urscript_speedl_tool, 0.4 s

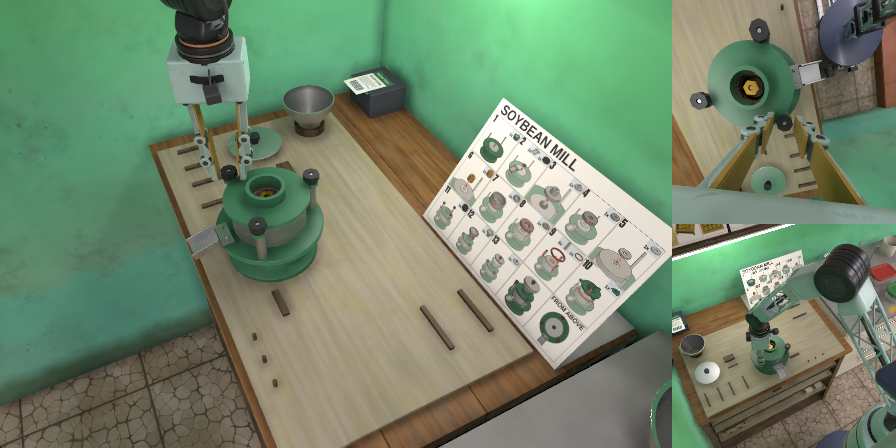R -205 645 781, 0 100 0, -100 0 -6, 40. Base. Camera 835, 0 72 70, 100 0 0

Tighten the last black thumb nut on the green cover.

speedl(in_tool([-0.001, 0.002, 0.000, 0.00, 0.00, -1.56]), a=5)
rq_move(197)
set_base([0.000, 0.000, 0.000])
